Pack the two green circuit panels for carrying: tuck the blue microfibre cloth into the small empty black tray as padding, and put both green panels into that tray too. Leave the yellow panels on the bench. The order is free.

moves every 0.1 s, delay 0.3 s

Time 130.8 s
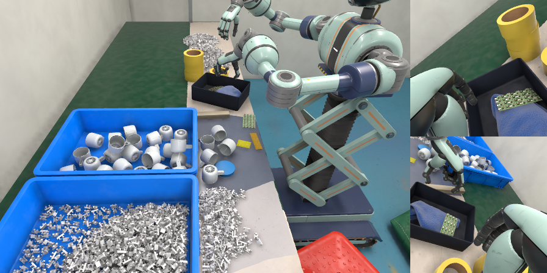C538 R530606587500600500432500427045t515516624i521577625m504577626r488577622e605603638 L523631521502600508595500469043t515493619i515413619m506457574r490460566e562595430

L532505450496493500500e517503460
L529512455496493500500
L526528459497495500500
L521540467
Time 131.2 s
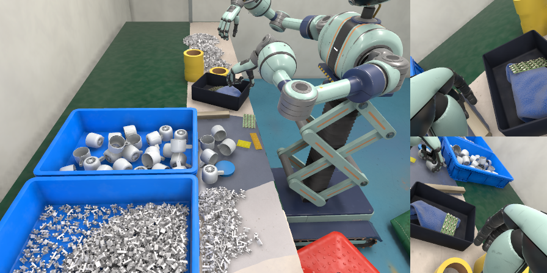C538 R530606587500600500432500427045t515516624i521577625m504577626r488577622e606603638 L536631500501600504597500477043t515493619i515413619m506457574r490460566e567594412

L517549474499498500500
L513541483
L507522493
Le500500500
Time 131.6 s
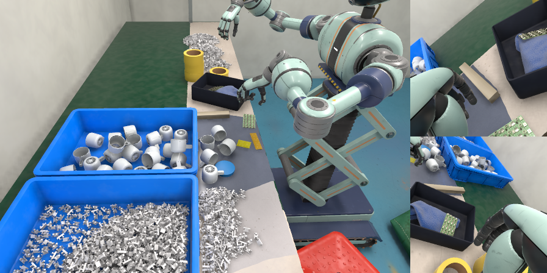C538 R530606587500600500432500427045t515516624i521577625m504577626r488577622e606603638 L545641485500600501599501483043t515493619i515413619m506457574r490460566e575599398

L501499501
hold
hold
L498508507499500499500
